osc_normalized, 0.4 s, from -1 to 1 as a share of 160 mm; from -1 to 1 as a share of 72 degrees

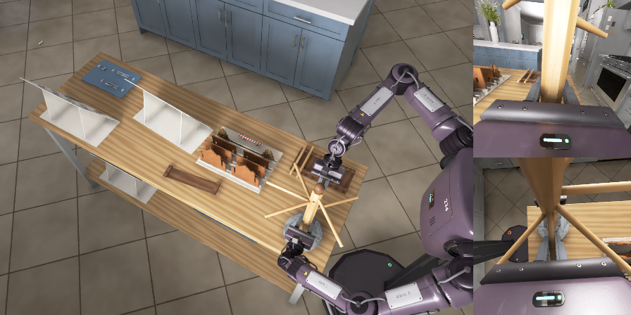R 476 -76 1142, 10 45 -89, 98 -22 0, 11. L 490 -15 1013, -22 -98 0, -98 22 0, 38. Base. Camera 599 615 2375, 16 -52 -84, -96 -26 -2

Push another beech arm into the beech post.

[0.004, 0.011, -0.002, 0.000, 0.000, 0.000, 1.00, -0.001, 0.001, 0.002, 0.000, 0.000, 0.000, 0.49, 0.000, 0.000, 0.000]
